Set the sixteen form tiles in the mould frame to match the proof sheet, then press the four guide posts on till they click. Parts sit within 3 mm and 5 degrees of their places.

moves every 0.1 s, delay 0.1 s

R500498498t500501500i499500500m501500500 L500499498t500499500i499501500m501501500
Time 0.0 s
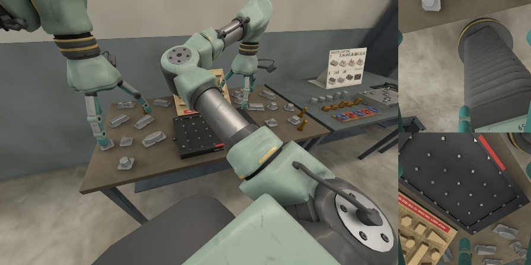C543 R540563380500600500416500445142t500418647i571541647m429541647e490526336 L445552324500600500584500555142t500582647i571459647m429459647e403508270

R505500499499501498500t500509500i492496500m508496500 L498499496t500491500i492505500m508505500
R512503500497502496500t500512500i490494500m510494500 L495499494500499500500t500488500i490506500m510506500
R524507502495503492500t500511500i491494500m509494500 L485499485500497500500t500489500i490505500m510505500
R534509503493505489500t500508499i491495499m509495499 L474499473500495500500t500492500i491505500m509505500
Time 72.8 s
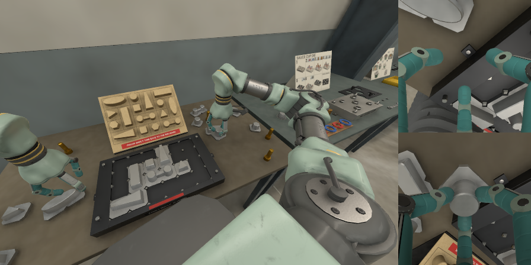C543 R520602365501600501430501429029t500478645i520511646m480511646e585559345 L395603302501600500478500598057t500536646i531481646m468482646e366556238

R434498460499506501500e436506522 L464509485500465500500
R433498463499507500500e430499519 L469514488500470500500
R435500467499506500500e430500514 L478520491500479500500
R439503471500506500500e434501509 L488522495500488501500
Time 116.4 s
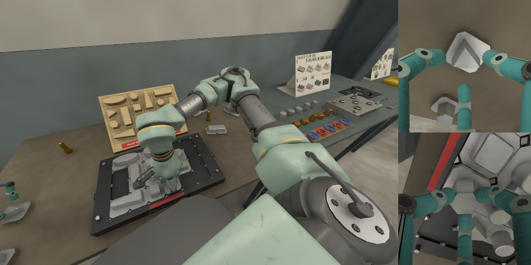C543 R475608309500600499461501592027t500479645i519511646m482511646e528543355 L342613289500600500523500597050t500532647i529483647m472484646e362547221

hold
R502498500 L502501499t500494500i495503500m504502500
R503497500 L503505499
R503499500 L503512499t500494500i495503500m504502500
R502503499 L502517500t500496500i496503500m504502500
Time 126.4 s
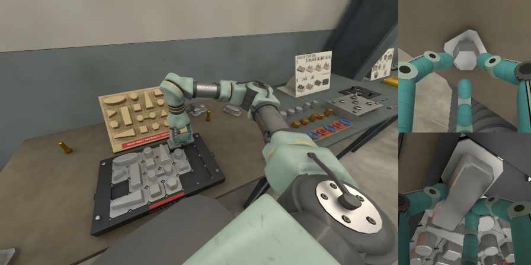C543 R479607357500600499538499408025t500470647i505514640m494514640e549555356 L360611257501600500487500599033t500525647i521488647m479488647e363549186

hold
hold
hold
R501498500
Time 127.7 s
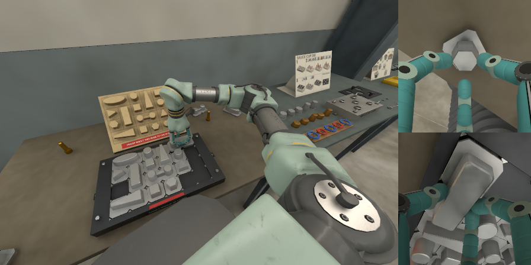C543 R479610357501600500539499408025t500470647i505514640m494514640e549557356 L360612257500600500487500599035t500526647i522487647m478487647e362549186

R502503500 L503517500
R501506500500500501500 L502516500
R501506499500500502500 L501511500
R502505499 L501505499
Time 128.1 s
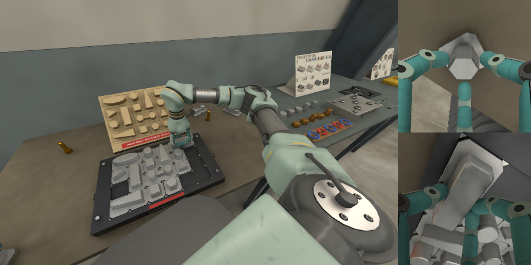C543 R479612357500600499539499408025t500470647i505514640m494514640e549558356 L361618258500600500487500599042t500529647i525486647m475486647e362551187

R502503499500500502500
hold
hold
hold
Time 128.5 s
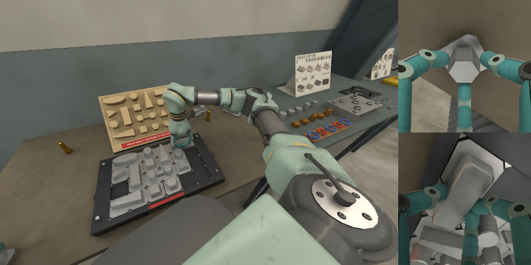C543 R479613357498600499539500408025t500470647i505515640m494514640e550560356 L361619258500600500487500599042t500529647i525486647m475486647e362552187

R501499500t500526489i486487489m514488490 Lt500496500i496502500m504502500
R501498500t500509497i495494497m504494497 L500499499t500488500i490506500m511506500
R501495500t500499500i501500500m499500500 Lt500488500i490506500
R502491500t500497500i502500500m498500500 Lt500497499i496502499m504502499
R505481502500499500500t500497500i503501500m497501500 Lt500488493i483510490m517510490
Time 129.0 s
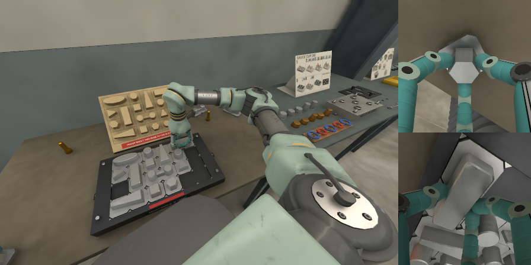C543 R479613357498600499539500408027t500469647i506516641m493515641e550560356 L360619258500600500487500599031t500522648i521488648m480488648e362552187

R510472506500498500500t500496500i503502500m497502500 Lt500477485i470517478m529517478
R522468515500494500500t500494500i516505504m485504504 L501497500t500471482i465520472m535520472
R534471524500491500500t500497500i519503505m482503505 L503492502i466519474m534519474
R547480534501487500500i518502505m483502505 L508480509500501500500t500472484
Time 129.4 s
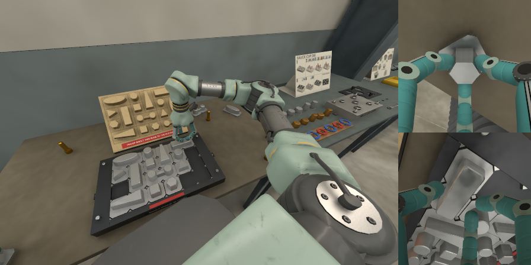C543 R484604361498600500543500410039t500464647i515518643m485518642e553554356 L361619257500600500487500599028t500521645i519489646m481489646e363552187

R555489540500485500500i512500502m489501503 L515468518500502501500
R559496544500484500500m493500502 L525456533500503501500i466520474
R559498545500484499500 L533450546500504500500
R558499545501483499500i502500500 L539449556500505500500
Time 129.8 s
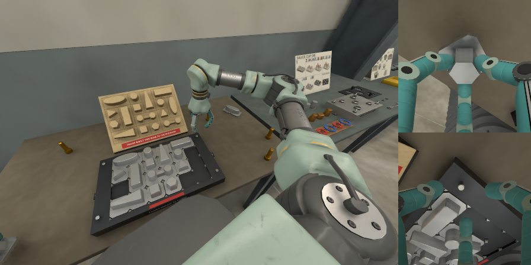C543 R502600375498600499559500419055t500463647i530518646m470518647e568549353 L366608266500600500490500599028t500521645i519489646m481489646e361549193

R558499545501483499500 L542453559500505500500
R558499544501483499500 L544465560500505500500
R559498543501484500500 L544476560500505500500
R558498543501484500500 L543488559500506500500
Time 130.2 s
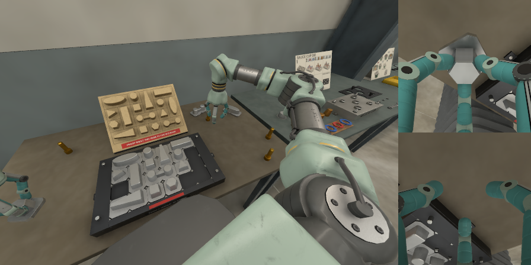C543 R523600392499600499574500433057t500463647i531518646m469518647e578546349 L381593287500600500496500600028t500521645i519489646m481489646e361541216

R557498542501484499500 L543494559500506500500
R551499538501485499500 L543498559501505499500
R543498532501487499500 L542499560501505499500
R529498521501491499500 L542499559501505500500
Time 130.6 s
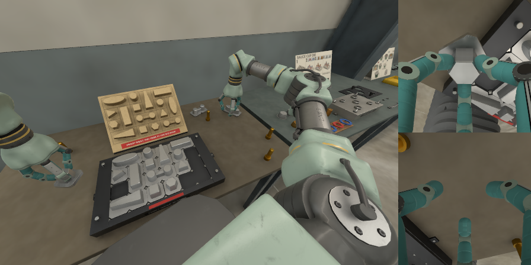C543 R543600406499600499585500448057t500463647i531518646m469518647e582545347 L396591308500600499503501600028t500521645i519489646m481489646e368538241

R516497511501494499500 L541498558501505500500
R506498503 L538498552501505500500
L532498544501504500500
L522498529501503500500
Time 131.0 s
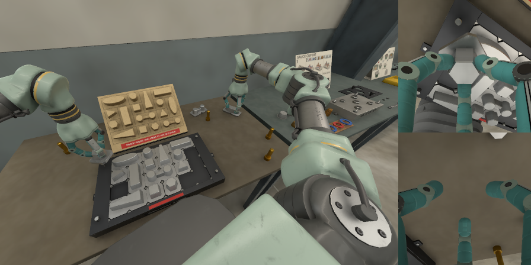C544 R549600411500600500589500454057t500463647i531518646m469518647e580544347 L411591329500600499509501600028t500521645i519489646m481489646e381537262

L512498516
L504498505
hold
hold
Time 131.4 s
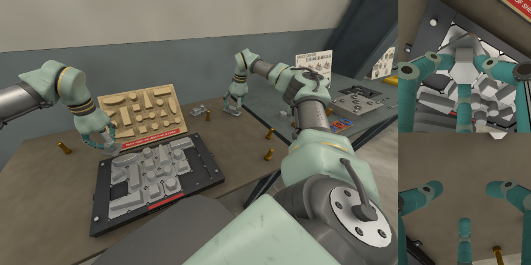C544 R549600411500600500589500454057t500463647i531518646m469518647e580544347 L415591336500600500511500599028t500521645i519489646m481489646e388536270

hold
hold
hold
hold
R499497497 L499499497
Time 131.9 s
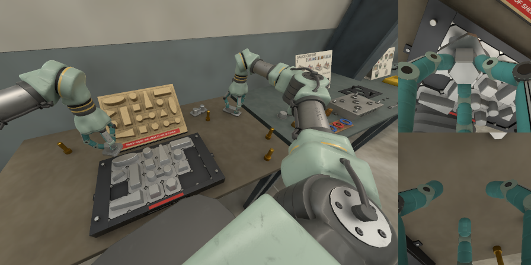C544 R549600411500600500589500454057t500463647i531518646m469518647e580544347 L415591336500600500511500599028t500521645i519489646m481489646e388536270

R498497496 L498499497
hold
hold
L500498498
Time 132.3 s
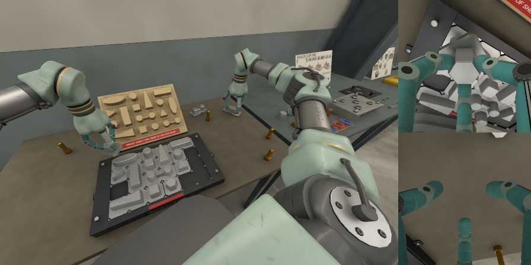C544 R549600411500600500589500454057t500463647i531518646m469518647e580544347 L415591335500600500511500599028t500521645i519489646m481489646e388536270

hold
Lt500473485m533520474
B498497505
B495489516
B490478532
B486467546
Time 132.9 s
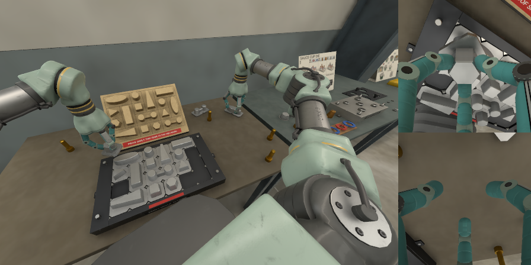C543 R549599411501600500589500454057t500463647i531518646m469518647e582544346 L416592336501600500511500599028t500521645i519489646m481489646e389536271

B482459558
B479452567
B478448573
B478446576
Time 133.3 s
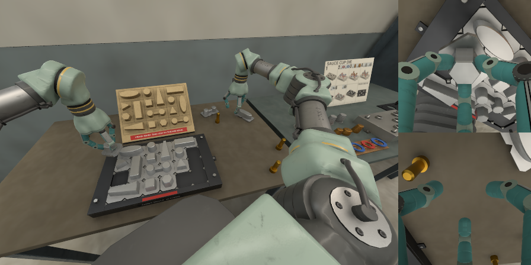C543 R549600411500600500589500454057t500463647i531518646m469518647e581544345 L415591335500600500511500599028t500521645i519489646m481489646e386536273

B478447575
B479450571
B481455564
B484463553
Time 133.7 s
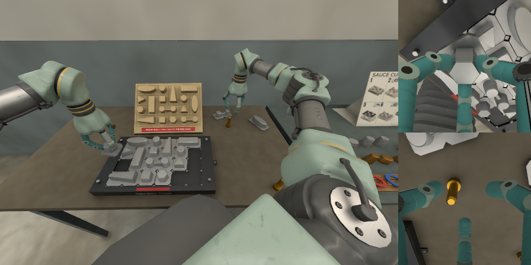C543 R548600411500600500589500454057t500463647i531518646m469518647e580544345 L415591336500600500511500599028t500521645i519489646m481489646e386537272

B488472540
B492482525
hold
hold
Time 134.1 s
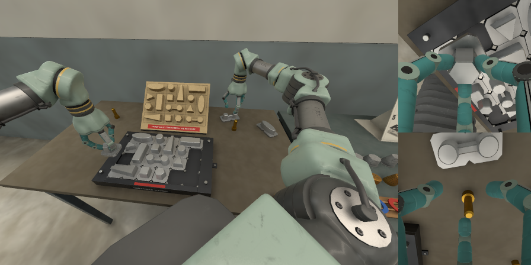C544 R548600411500600500589500454057t500463647i531518646m469518647e579544347 L414591335500600500511500599028t500521645i519489646m481489646e386537270

hold
hold
hold
R502499498t500501500m501499500 L503499499
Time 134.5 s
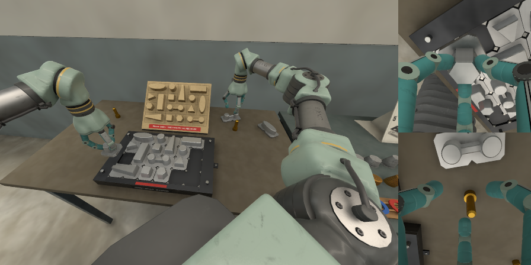C543 R549600411500600500589500454057t500463647i531518646m469518647e581544347 L415592335501600500511500599028t500521645i519489646m481489646e388537270

R500501499t500505500i497498501m505497500 L503508500
R498503499500498500500t500505500 L504519502
R496511503500494500500t500505500i496498501m505497500 L509528506
R494519507500489500500t500505500i495497500 L514531509
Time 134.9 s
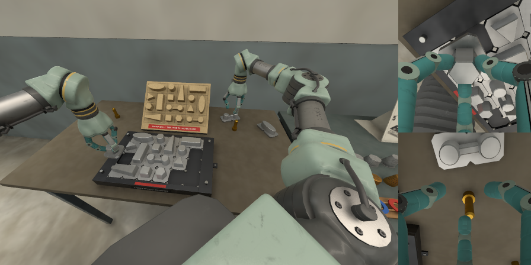C543 R548601411500600500590500455049t500468647i529517647m473516647e580544347 L416596336500600500511500599028t500521645i519489646m481489646e388538270

R492525513500482500500t500504499i495497498m505497498 L513529507
R490524516500477500500t500511496i486491494m514492494 L509524504500501501500
R490516517501476500500t500501500i499499500m500499500 L503515501
R490508515501478500500 L501508499
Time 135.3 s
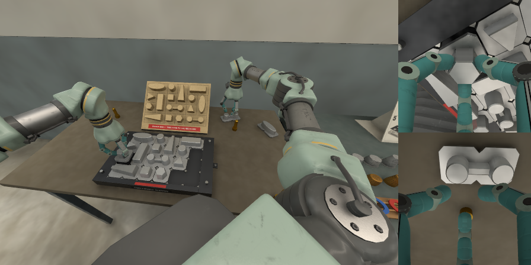C544 R545610416500600499597500477030t500476645i520511644m482511644e574548350 L420606339500600500511501599028t500521645i519489646m481489646e391545274

R493501510501484500500m493504503 L500502498
R496499505500491500500
hold
R500498499500499500500
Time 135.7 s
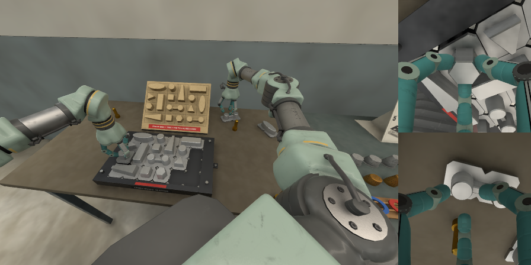C544 R543611420500600499600500495039t500472647i524514647m476514646e566549353 L420608339500600500512500599028t500521645i519489646m481489646e392547274

R499498497
R499498497
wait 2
Lt500474485i466521473m534520473
R499499497 L499499498
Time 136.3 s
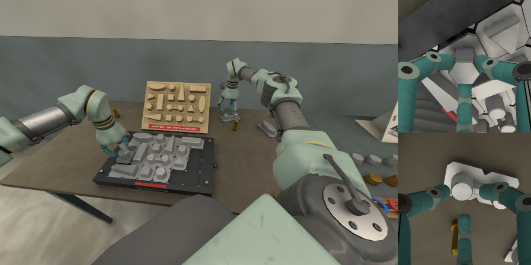C544 R543611421500600499600500495040t500472647i524514647m476514646e565549353 L420608339500600500512500599028t500521645i519489646m481489646e392547274

R498501497 L498500497
R497504497 L498502497
R497508497 L498504497
R498511497 L499505498
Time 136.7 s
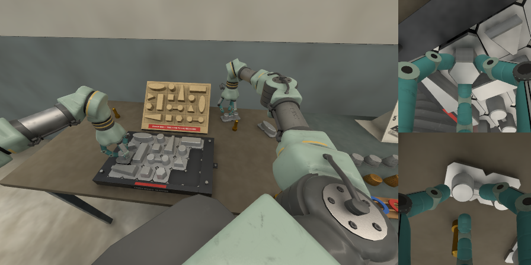C544 R543612420500600499600500495040t500472647i524514647m476514646e565549353 L420608339499600500512500599028t500522645i519489646m481489646e391547274

R499513497 L500506498499500500500
R500512497 L500506499498500500500
R500508497 L500506499498500500500m533519474
R500504497 L500503499
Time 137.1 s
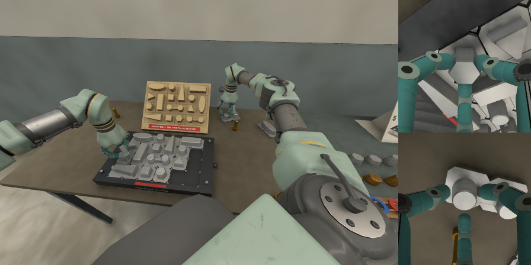C544 R542617420500600499600500495040t500472647i524514647m476514646e564552353 L420611339500600499512501599028t500522645i519490646m481490646e392549274

L500501498499500500500
hold
hold
hold
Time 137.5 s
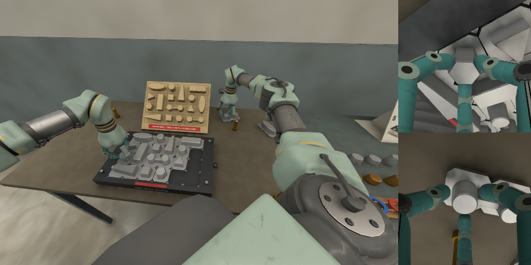C543 R542619420500600500600500495040t500472647i524514647m476514646e564553353 L420612339499600497512503599028t500522645i519490646m481489646e392549275

R499499499t500508500i493496500m507496500 Lt500486494i481511489m519511489
Rt500512500i490494500m510494500 L500499498t500501500i499500500m501500500
Rt500512500i489494500m510494500 L500497498t500502500i501500500m499500500
Rt500504498i494497497m506496497 L499492498t500503500i502499500m498499500
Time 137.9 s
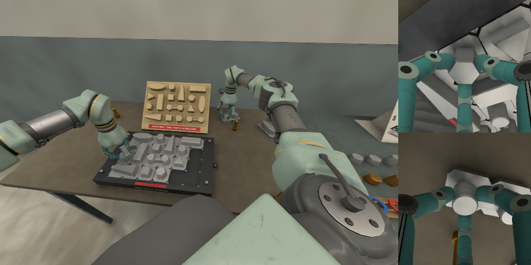C543 R542619420500600499600500495028t500479647i520511647m480512647e564553353 L420612339500600497512503599030t500523646i521489646m480489646e392549275

Rt500515491i480488487m521488487 L498482495500499500500t500503500i502499500m498499500
Rt500525483i469481474m533481474 L495473489i503498500m498498500
R500495498t500528482i467481473m535480472 L488469475501497500500i503498500m497498500
R500490497501499500500t500527483i467482474m534481473 L481472461501496500500t500502500m497498500
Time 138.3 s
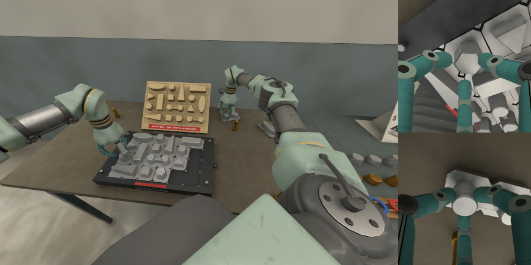C544 R542619420500600499600500495026t500480646i518510646m481510646e564553353 L419607338499600497511503599036t500526646i523488646m478488646e391546274

R500478497i468482475m534481474 L473481448501494500500t500502501i502498500
R499466496t500526485 L469490440500493500500t500502501m498499500e460502451
R496454493500501500500t500525485m534480473 L467496436500493500500e461506446
R492447487 L466498435500493500500t500501500e465505443
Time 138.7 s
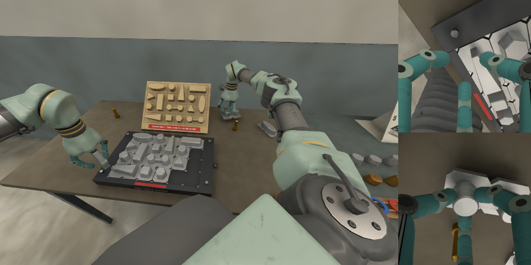C544 R542612420500600500600500496025t500481645i518510646m482511646e565550353 L409600319499600499503501600042t500529647i525486646m475486646e378542259

R484451473500503500500 L467499435500493500500
R477459458500504500500 L467499435500493499500
R468474445500505500500 L467499435500493499500
R463485438500505499500 L466499435500493500500
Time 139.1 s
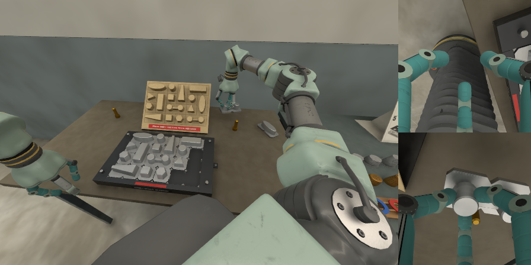C544 R536596410500600500600500492025t500481645i518510646m482511646e572541350 L397599296500600499494501600043t500529646i526485646m475485646e366543237

R460494434500506499500 L466499435499492500500
R459496433499506500500 L466499436499492500500
R459498433499506500500i466482474 L467499436500492500500
R459498433499506500500 L468499437500493500500
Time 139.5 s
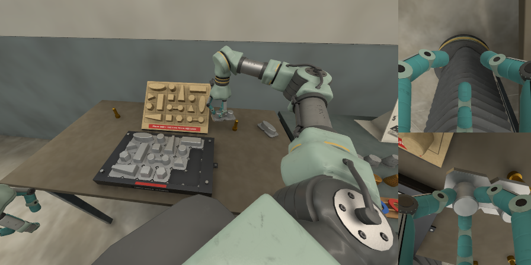C543 R522594388500600501599500485025t500481645i518510646m482511646e580541347 L385599273500600499485501599043t500530646i526485646m475485646e360544211

R459498433499506500500 L471499443500494500500
R459498433499507500500 L476499452500495500500
R459499433499506500500 L484499468
R460499434499506500500 L491499482500498500500
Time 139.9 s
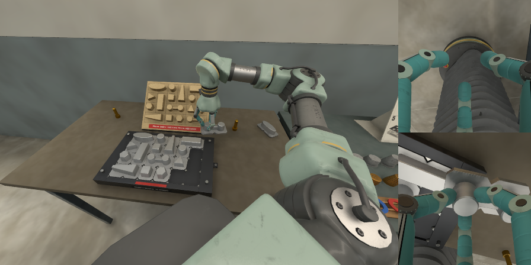C543 R509594368500600501598500479025t500481645i518510646m482511646e577542349 L375599256500600500478500598043t500530646i526485646m475485646e362546187

R460499435499506500500 L496499493
R460499435499506500500 L499499497
R460502434499506500500
R462507435499506500500
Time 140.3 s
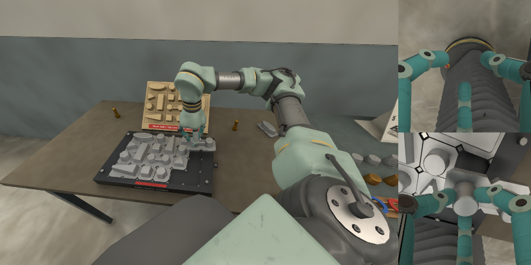C543 R492594341500600500596500471025t500481645i518510646m482511646e563543354 L373600251500600500476500597043t500530646i526485646m474485646e363547181

R466516441499506500500
R471523451499505500500
R481527467
R490525481500502500500
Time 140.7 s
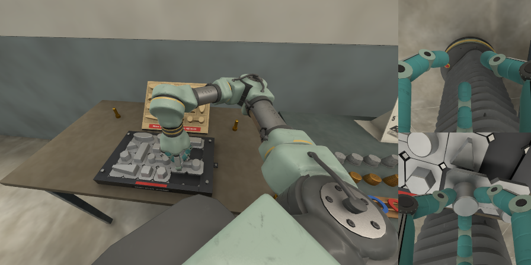C543 R480601321500600500593500464025t500481645i518510646m482511646e542549357 L373600251500600500476500597043t500530646i526485646m474485646e364547182

R498518492t500524486i466483474m534479472
R501510497
hold
hold
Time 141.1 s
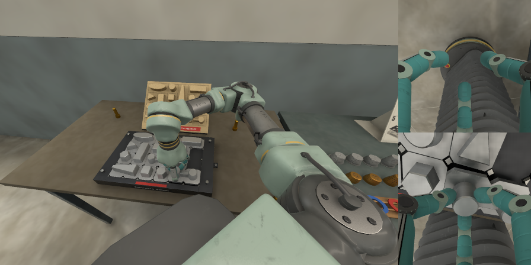C543 R478608318500600500593500463025t500481645i518511646m481511646e536555356 L373600251500600500476500597043t500530646i526485646m474485646e364547182

R501498500
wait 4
R502498500 L502498500
R503498501 L503498501
hold
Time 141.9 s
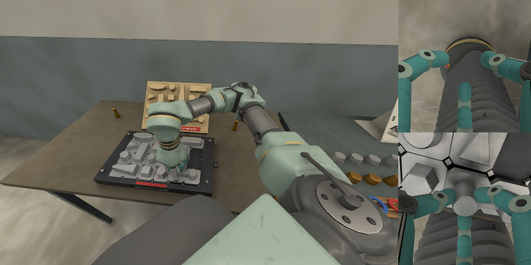C543 R478608318500600500593500463025t500481645i518511646m481511646e537555356 L373600251500600500476500597043t500530646i526485646m474485646e364547182

hold
hold
R500498499499500499500
hold
R499498500499501498500
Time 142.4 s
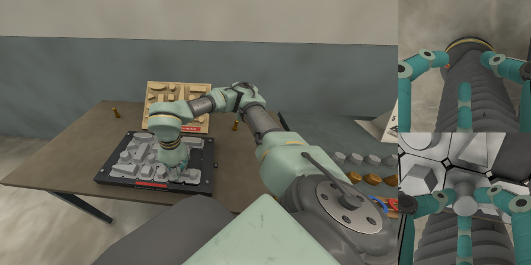C543 R479608318500600500593500463025t500481645i518511646m481511646e537555356 L373600252500600500476500597043t500530646i526485646m474485646e364547182

R499498500499501498500
hold
hold
R502501500
